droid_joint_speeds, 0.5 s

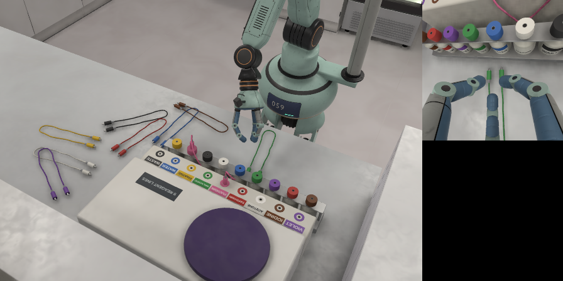R joints 8 13 127 83 25 34, 488 38 125, 51 35 -78, -30 -78 -54, 24, tips 0 -20 147, 17 9 147, -17 10 147. Torso joints 298. Base. Camera 1360 392 1027, -62 -35 -70, -50 86 1

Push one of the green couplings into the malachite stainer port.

[-0.02, 0.20, 0.10, 0.96, 0.14, -0.36, 0.83, 0.000, 0.000, 0.000, 0.000, 0.000, 0.000, 0.000, 0.000, 0.000, 0.000, 0.000, 0.000, 0.000]
